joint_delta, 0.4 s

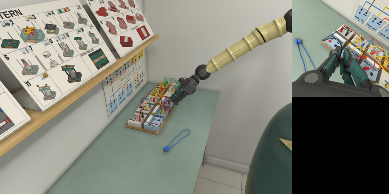R joints 139 41 26 116 136 12 -25, 759 -163 992, 42 54 -73, 79 -61 0, 11. Torso joints 600. Base. Camera 14 616 1647, 69 -52 -51, -63 -77 -6

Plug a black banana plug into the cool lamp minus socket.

R417502512548512139485489 B500500500
